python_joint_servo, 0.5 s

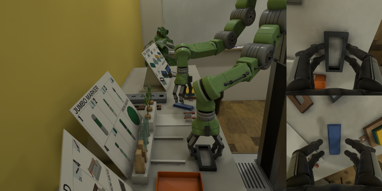R joints -36 11 27 55 143 113 -59, 464 80 54, 0 0 -100, -54 -84 0, 57, tips 18 -37 147, 18 37 147, -18 37 147, -18 -37 147. L joints 43 6 30 52 147 105 105, 413 503 18, 1 0 -100, -100 -1 -1, 50, tips 18 36 146, 18 -30 146, -18 -31 146, -18 35 146. Torso joints 818. Base. Camera 525 1157 526, 13 -92 -38, -99 -11 -8
right.servo_j([-0.625, 0.194, 0.468, 0.954, 2.496, 1.971, -1.024])
right.gripper.move(0.057)
right.move_thumb(0.018, -0.037, 0.147)
right.move_index(0.018, 0.037, 0.147)
right.move_middle(-0.018, 0.037, 0.147)
right.move_ring(-0.018, -0.037, 0.147)
left.servo_j([0.744, 0.106, 0.516, 0.900, 2.566, 1.831, 1.835])
left.gripper.move(0.050)
left.move_thumb(0.018, 0.036, 0.146)
left.move_index(0.018, -0.030, 0.146)
left.move_middle(-0.018, -0.031, 0.146)
left.move_ring(-0.018, 0.035, 0.146)
torso.move(0.818)
base.move(0.000, 0.000, 0.000)

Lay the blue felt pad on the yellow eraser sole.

right.servo_j([-0.629, 0.241, 0.372, 0.902, 2.566, 1.826, -0.946])
right.gripper.move(0.038)
right.move_thumb(0.018, -0.027, 0.147)
right.move_index(0.018, 0.026, 0.147)
right.move_middle(-0.018, 0.026, 0.147)
right.move_ring(-0.018, -0.027, 0.147)
left.gripper.move(0.036)
left.move_thumb(0.018, 0.011, 0.140)
left.move_index(0.018, 0.007, 0.131)
left.move_middle(-0.018, 0.007, 0.131)
left.move_ring(-0.018, -0.004, 0.132)
